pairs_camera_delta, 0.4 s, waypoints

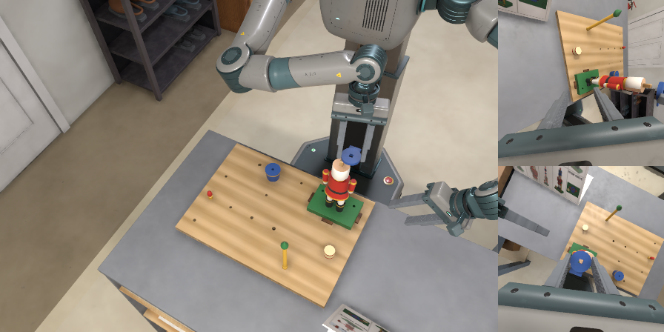R 266 -31 1140, 1 75 66, -97 -16 19, 49. L 407 124 1169, -49 19 85, -71 -65 -26, 61. Base. Camera 2101, -7 -57 -82

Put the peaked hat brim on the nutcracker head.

R: position x=-10 y=+2 z=+8 rotation rx=+0.5 ry=+0.5 rz=-0.4 grip=-10 | L: position x=+0 y=+0 z=+0 | base forward=+0 left=+0 turn_left=+0.0
